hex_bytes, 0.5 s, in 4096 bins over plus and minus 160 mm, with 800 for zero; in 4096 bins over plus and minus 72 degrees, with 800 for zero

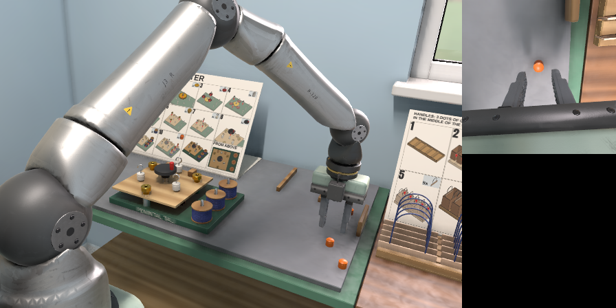R 248 470 779, 0 100 0, 90 0 -45, 36. Base. Camera 539, 2 38 93, 100 -5 0

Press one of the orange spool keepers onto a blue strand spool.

8037FC8DC800800800AC6800800800
